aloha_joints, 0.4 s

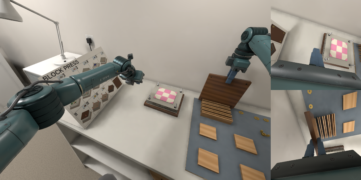R joints 79 54 -49 43 62 -106 109, 515 -577 188, 0 0 -100, -80 60 0, 12. L joints 83 -9 -87 41 -104 48 17, 660 -144 140, 48 -44 -76, -60 -80 8, 0. Torso joints 355. Base. Head -12 38. Camera 114 -17 516, 77 -16 -61, -20 -98 0
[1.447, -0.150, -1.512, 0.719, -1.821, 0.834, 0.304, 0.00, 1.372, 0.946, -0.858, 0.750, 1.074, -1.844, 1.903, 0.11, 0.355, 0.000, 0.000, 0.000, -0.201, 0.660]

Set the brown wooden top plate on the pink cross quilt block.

[1.448, -0.149, -1.512, 0.721, -1.822, 0.834, 0.306, 0.00, 1.444, 0.927, -0.862, 0.716, 1.042, -1.893, 1.884, 0.00, 0.356, 0.000, 0.000, 0.000, -0.200, 0.659]
